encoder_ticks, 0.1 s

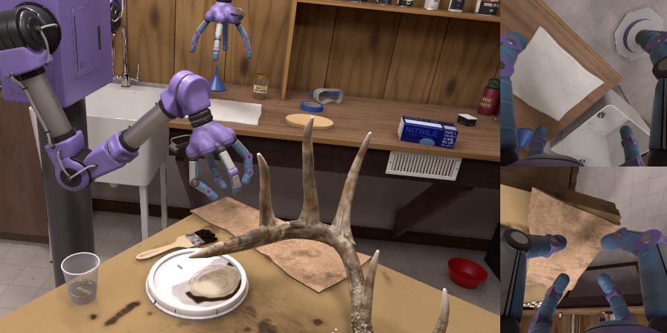R joints 15 -3 120 44 -138 16, 591 -276 67, 45 -10 -89, 77 55 33, 74, tips 0 -47 179, 47 0 179, 0 47 179, -47 0 179. L joints 0 139 117 -68 83 -96, 444 406 297, 0 0 -100, 0 -100 0, 195, tips 0 110 179, 110 0 179, 0 -110 179, -110 0 179. Camera 698 -1289 583, -5 91 -41, 99 10 9
2216,2018,3418,2546,476,2227,74,0,-47,179,47,0,179,0,47,179,-47,0,179,2045,3629,3374,1272,2993,959,195,0,110,179,110,0,179,0,-110,179,-110,0,179

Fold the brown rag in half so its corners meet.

2211,2001,3427,2565,435,2240,74,0,-46,179,48,0,179,0,47,179,-46,0,178,2045,3630,3374,1273,2992,959,195,0,110,179,110,0,179,0,-110,179,-110,0,179
